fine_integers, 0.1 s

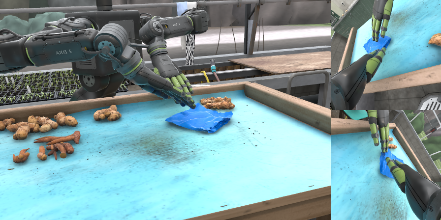R 470 -376 935, 9 -9 -99, 49 87 -4, 29, tips 56 104 74, 26 141 99, 5 154 102, -17 142 101, -40 123 85. L 387 -190 930, -8 5 -100, -86 49 10, 30, tips 55 -104 75, 27 -144 97, 4 -153 102, -18 -145 98, -40 -123 85. Camera 843 -971 1181, -48 82 -31, 87 49 -5
46983,-37618,93467,7661,29351,-1040,2851,5574,10404,7416,2650,14148,9906,458,15362,10171,-1723,14238,10096,-3969,12287,8503,38676,-18980,92962,15528,-26739,-1320,2981,5532,-10368,7451,2683,-14374,9690,408,-15323,10220,-1772,-14488,9777,-3978,-12279,8520

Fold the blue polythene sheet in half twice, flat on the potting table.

46985,-37610,93453,7661,29353,-1038,2855,5581,10427,7432,2632,14189,9881,484,15373,10160,-1742,14425,9856,-3973,12275,8515,38679,-19043,91563,15528,-26749,-1315,2982,5527,-10367,7455,2681,-14364,9702,403,-15266,10275,-1777,-14440,9793,-3954,-12203,8598
